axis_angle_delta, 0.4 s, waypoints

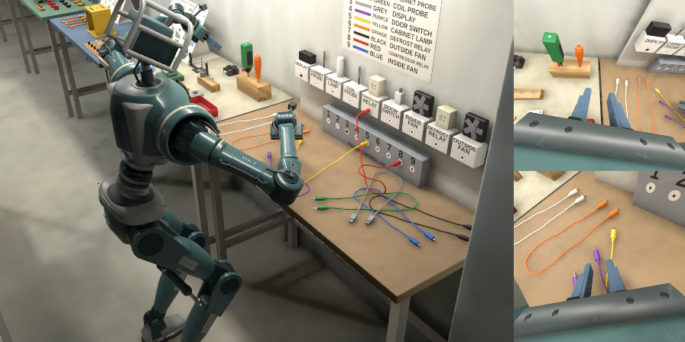R 489 -82 71, 42 57 -71, 80 -59 0, 25. L 468 388 303, 70 -14 -70, -20 -98 0, 30. Base. Camera -488 -1530 1021, 43 74 -53, 85 -52 -4

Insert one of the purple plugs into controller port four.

right position: 0.0 1.2 -2.9; rotation: -0.07 -0.06 1.00 2.0
left position: 0.0 0.0 0.0
base: 0.0 0.0 0.0
